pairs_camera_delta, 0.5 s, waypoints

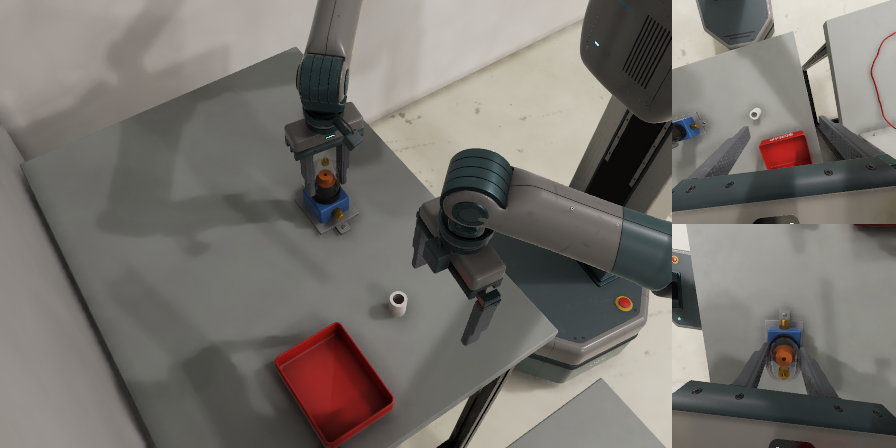R -19 -79 1214, 0 56 83, -90 36 -25, 54. L 158 105 932, 0 56 83, 44 74 -51, 128. Camera 1041, 0 -57 -82

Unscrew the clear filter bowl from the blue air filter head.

R: position x=+0 y=+0 z=+0 rotation rx=-0.2 ry=-41.7 rz=-61.0 grip=-11 | L: position x=+0 y=+0 z=+0 rotation rx=-0.1 ry=+0.0 rz=+0.0
